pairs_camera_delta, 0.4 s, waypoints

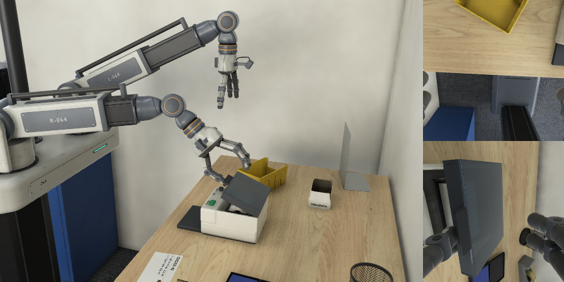R 62 85 1099, 67 74 3, 67 -59 -45, 69, tips 0 -43 146, 12 43 147, -12 43 147. L 52 -139 1325, 0 94 34, -32 33 -89, 126, tips 0 75 145, 12 -74 147, -12 -74 147. Camera 632, 0 -94 -34

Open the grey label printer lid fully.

R: position x=+5 y=-9 z=-4 grip=+1 thumb thumb_x=+0 thumb_y=-1 thumb_z=+0 index index_x=+0 index_y=+0 index_z=+0 middle middle_x=+0 middle_y=+0 middle_z=+0 | L: position x=+0 y=+0 z=+0
